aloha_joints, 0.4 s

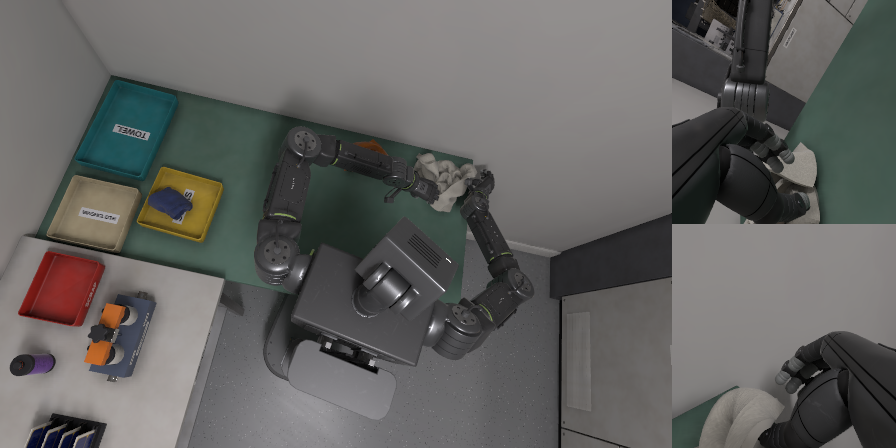R joints 49 41 -72 73 -8 -40 141, 693 -279 18, 65 36 -67, 61 -77 18, 36, tips 12 15 104, 18 63 105, 3 64 105, -10 63 102, -23 65 92. L joints 82 18 -106 91 83 -21 -21, 498 -113 76, 26 -20 -94, 3 98 -20, 28, tips 12 -19 104, 18 -59 105, 3 -60 105, -11 -60 102, -24 -62 91. Torso joints 710. Base. Camera -81 108 1213, 32 1 -95, 36 -93 11
[1.436, 0.314, -1.848, 1.590, 1.442, -0.369, -0.358, 0.35, 0.012, -0.019, 0.104, 0.018, -0.059, 0.105, 0.003, -0.060, 0.105, -0.011, -0.060, 0.102, -0.024, -0.062, 0.091, 0.857, 0.722, -1.253, 1.277, -0.144, -0.696, 2.467, 0.45, 0.012, 0.015, 0.104, 0.018, 0.063, 0.105, 0.003, 0.064, 0.105, -0.010, 0.063, 0.102, -0.023, 0.065, 0.092, 0.710, 0.000, 0.000, 0.000]

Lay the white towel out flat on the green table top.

[1.436, 0.314, -1.848, 1.590, 1.441, -0.369, -0.358, 0.34, 0.013, -0.019, 0.104, 0.018, -0.059, 0.105, 0.003, -0.060, 0.105, -0.011, -0.061, 0.102, -0.024, -0.062, 0.091, 0.862, 0.705, -1.252, 1.246, -0.145, -0.682, 2.464, 0.29, 0.012, 0.020, 0.104, 0.018, 0.056, 0.105, 0.004, 0.055, 0.105, -0.010, 0.055, 0.102, -0.023, 0.056, 0.092, 0.710, 0.000, 0.000, -0.001]
